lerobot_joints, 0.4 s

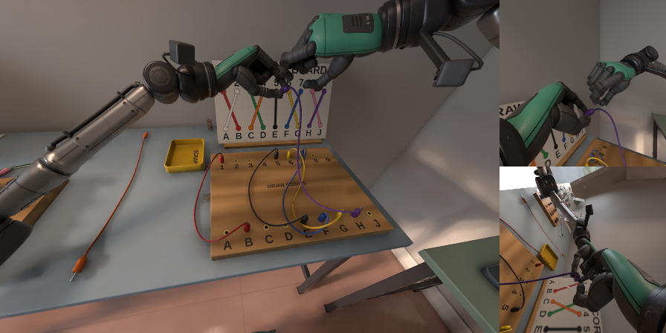R joints 113 75 -70 111 123 -53 -57, 541 -179 1066, 56 25 -79, 4 94 32, 13, tips 17 27 106, 18 67 108, 6 43 74, -10 41 66, -22 39 60. L joints 84 22 -55 91 108 -29 0, 560 -156 1052, -15 -87 -47, -59 46 -66, 1, tips 15 -35 124, 16 -57 125, 7 -45 63, -10 -43 56, -22 -41 51. Torso joints 130. Base. Camera 213 -18 1167, 71 -18 -68, -19 -98 6
{"right_j1.pos": 113.4, "right_j2.pos": 74.7, "right_j3.pos": -70.1, "right_j4.pos": 111.3, "right_j5.pos": 123.5, "right_j6.pos": -53.0, "right_j7.pos": -57.0, "right_grip.pos": 14, "right_thumb_x.pos": 17.1, "right_thumb_y.pos": 26.7, "right_thumb_z.pos": 106.5, "right_index_x.pos": 17.7, "right_index_y.pos": 67.2, "right_index_z.pos": 108.1, "right_middle_x.pos": 5.8, "right_middle_y.pos": 43.2, "right_middle_z.pos": 73.9, "right_ring_x.pos": -10.1, "right_ring_y.pos": 40.7, "right_ring_z.pos": 65.6, "right_little_x.pos": -21.5, "right_little_y.pos": 38.7, "right_little_z.pos": 59.7, "left_j1.pos": 83.7, "left_j2.pos": 21.7, "left_j3.pos": -55.4, "left_j4.pos": 91.2, "left_j5.pos": 107.6, "left_j6.pos": -29.1, "left_j7.pos": 0.0, "left_grip.pos": 1, "left_thumb_x.pos": 15.5, "left_thumb_y.pos": -34.5, "left_thumb_z.pos": 123.7, "left_index_x.pos": 16.2, "left_index_y.pos": -56.7, "left_index_z.pos": 125.5, "left_middle_x.pos": 6.6, "left_middle_y.pos": -44.7, "left_middle_z.pos": 63.1, "left_ring_x.pos": -10.3, "left_ring_y.pos": -42.7, "left_ring_z.pos": 55.7, "left_little_x.pos": -21.9, "left_little_y.pos": -41.4, "left_little_z.pos": 51.1, "t1.pos": 130.3, "forward.pos": 0.0, "left.pos": 0.0, "turn_left.pos": 0.0}

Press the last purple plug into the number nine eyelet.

{"right_j1.pos": 111.6, "right_j2.pos": 74.5, "right_j3.pos": -71.4, "right_j4.pos": 113.4, "right_j5.pos": 119.4, "right_j6.pos": -46.3, "right_j7.pos": -53.7, "right_grip.pos": 14, "right_thumb_x.pos": 17.1, "right_thumb_y.pos": 27.1, "right_thumb_z.pos": 106.8, "right_index_x.pos": 17.7, "right_index_y.pos": 67.1, "right_index_z.pos": 108.0, "right_middle_x.pos": 5.8, "right_middle_y.pos": 43.2, "right_middle_z.pos": 74.1, "right_ring_x.pos": -10.1, "right_ring_y.pos": 40.6, "right_ring_z.pos": 64.9, "right_little_x.pos": -21.3, "right_little_y.pos": 38.6, "right_little_z.pos": 59.8, "left_j1.pos": 83.8, "left_j2.pos": 21.7, "left_j3.pos": -55.4, "left_j4.pos": 91.2, "left_j5.pos": 107.5, "left_j6.pos": -29.0, "left_j7.pos": 0.1, "left_grip.pos": 0, "left_thumb_x.pos": 17.0, "left_thumb_y.pos": -45.6, "left_thumb_z.pos": 119.9, "left_index_x.pos": 17.9, "left_index_y.pos": -46.3, "left_index_z.pos": 121.6, "left_middle_x.pos": 6.6, "left_middle_y.pos": -44.8, "left_middle_z.pos": 63.1, "left_ring_x.pos": -10.7, "left_ring_y.pos": -42.2, "left_ring_z.pos": 56.2, "left_little_x.pos": -21.1, "left_little_y.pos": -40.5, "left_little_z.pos": 51.8, "t1.pos": 130.3, "forward.pos": 0.0, "left.pos": 0.0, "turn_left.pos": 0.0}
